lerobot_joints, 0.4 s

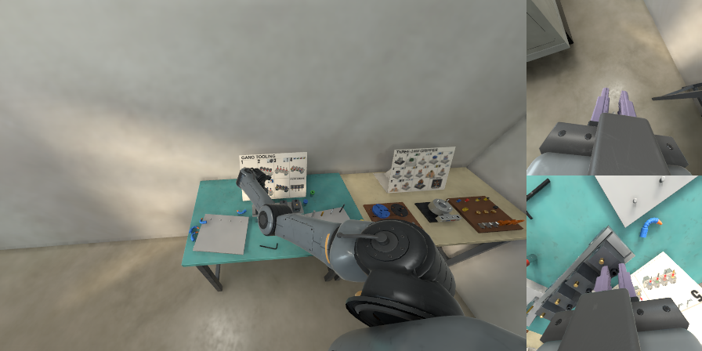R joints 45 14 51 39 69 -62 160, 465 -589 982, 0 0 -100, 100 -6 0, 18. L joints -2 4 -2 112 15 -71 -13, 532 294 1104, 60 11 -79, 3 -99 -12, 20. Torso joints 677. Base. Head -65 46. Camera 194 -73 1811, 29 -63 -72, -91 -42 0
{"right_j1.pos": 44.6, "right_j2.pos": 13.9, "right_j3.pos": 50.7, "right_j4.pos": 39.3, "right_j5.pos": 68.9, "right_j6.pos": -61.8, "right_j7.pos": 160.1, "right_grip.pos": 19, "left_j1.pos": -2.5, "left_j2.pos": 3.9, "left_j3.pos": -1.7, "left_j4.pos": 111.6, "left_j5.pos": 14.6, "left_j6.pos": -71.4, "left_j7.pos": -12.5, "left_grip.pos": 22, "t1.pos": 676.7, "forward.pos": 0.0, "left.pos": 0.0, "turn_left.pos": 0.0, "pan.pos": -64.9, "tilt.pos": 46.3}

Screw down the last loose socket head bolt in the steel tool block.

{"right_j1.pos": 42.6, "right_j2.pos": 14.1, "right_j3.pos": 47.1, "right_j4.pos": 40.3, "right_j5.pos": 66.7, "right_j6.pos": -65.6, "right_j7.pos": 154.8, "right_grip.pos": 19, "left_j1.pos": -2.5, "left_j2.pos": 3.9, "left_j3.pos": -1.7, "left_j4.pos": 111.5, "left_j5.pos": 14.6, "left_j6.pos": -71.4, "left_j7.pos": -12.5, "left_grip.pos": 22, "t1.pos": 676.8, "forward.pos": 0.1, "left.pos": 0.0, "turn_left.pos": 0.0, "pan.pos": -64.9, "tilt.pos": 46.3}
